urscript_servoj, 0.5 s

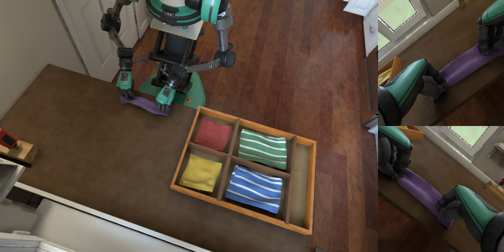R joints 20 31 -34 121 12 -67 38, 487 -80 748, 10 15 -98, 98 17 13, 0, tips 14 45 123, 22 51 126, 5 48 124, -13 47 122, -27 49 109. L joints 19 24 -29 118 13 -69 30, 498 78 748, 8 -16 -98, -98 17 -11, 1, tips 15 -34 125, 20 -49 125, 4 -51 124, -12 -49 122, -27 -49 110. Torso joints 189. Base. Camera 1098 355 1764, -47 -8 -88, -30 95 7
servoj([0.3507, 0.5390, -0.5898, 2.1042, 0.2159, -1.1645, 0.6630]) # right
rq_move(255) # right
set_thumb([0.014, 0.045, 0.123]) # right
set_index([0.022, 0.051, 0.126]) # right
set_middle([0.005, 0.048, 0.124]) # right
set_ring([-0.013, 0.047, 0.122]) # right
set_little([-0.027, 0.049, 0.109]) # right
servoj([0.3261, 0.4157, -0.4989, 2.0562, 0.2208, -1.2049, 0.5316]) # left
rq_move(252) # left
set_thumb([0.015, -0.034, 0.125]) # left
set_index([0.020, -0.049, 0.125]) # left
set_middle([0.004, -0.051, 0.124]) # left
set_ring([-0.012, -0.049, 0.122]) # left
set_little([-0.027, -0.049, 0.110]) # left
set_torso([0.189])
set_base([0.000, 0.000, 0.0000])

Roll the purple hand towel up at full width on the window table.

servoj([0.3661, 0.5397, -0.5787, 2.1249, 0.2368, -1.2002, 0.6588]) # right
rq_move(230) # right
set_thumb([0.015, 0.034, 0.124]) # right
set_index([0.022, 0.058, 0.126]) # right
set_middle([0.004, 0.059, 0.125]) # right
set_ring([-0.013, 0.060, 0.122]) # right
set_little([-0.028, 0.061, 0.109]) # right
servoj([0.3234, 0.4162, -0.4995, 2.0480, 0.2189, -1.1983, 0.5307]) # left
rq_move(255) # left
set_thumb([0.017, -0.055, 0.118]) # left
set_index([0.020, -0.039, 0.121]) # left
set_middle([0.004, -0.049, 0.124]) # left
set_ring([-0.013, -0.048, 0.121]) # left
